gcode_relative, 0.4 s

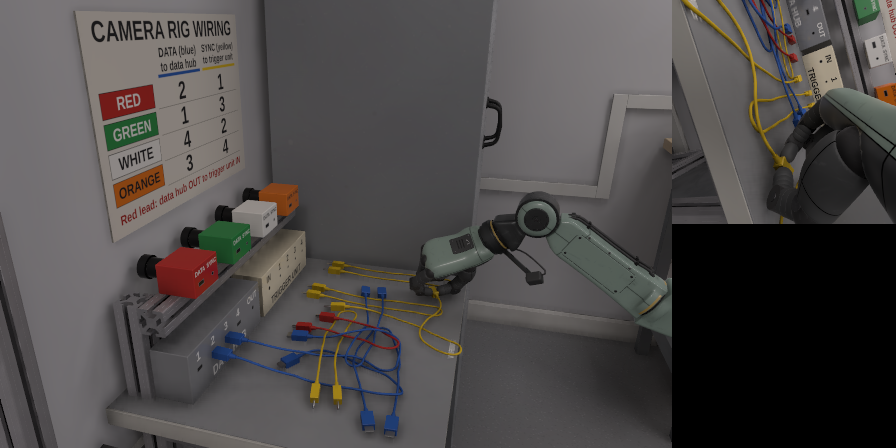R 569 81 5, 43 -29 -86, 70 70 12, 1, tips 22 41 128, 25 68 131, 8 54 76, -13 52 67. Camera 197 963 512, 53 -77 -36, -83 -56 0

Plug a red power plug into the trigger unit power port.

G91 G1 X0.0 Y0.0 Z0.0 A0.0 B0.0 C0.0 S3.3
M100 (thumb) -0.4 -2.6 0.6
M100 (index) -0.2 3.5 0.9
